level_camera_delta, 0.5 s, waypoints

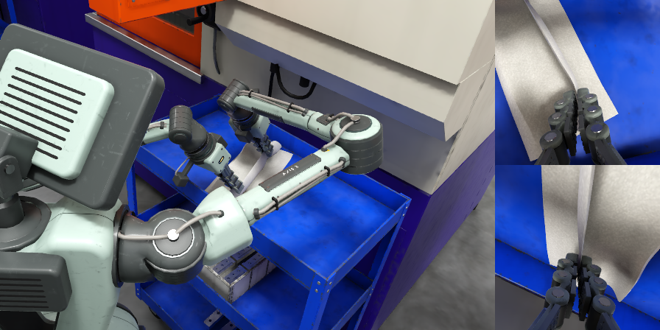R 116 679 986, 41 83 38, -84 19 50, 2. L 36 677 823, 50 82 28, 72 -21 -66, 2. Camera 1450, 6 60 80, 100 -10 0

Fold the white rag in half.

R499496501501500500498 L501498498500500501498
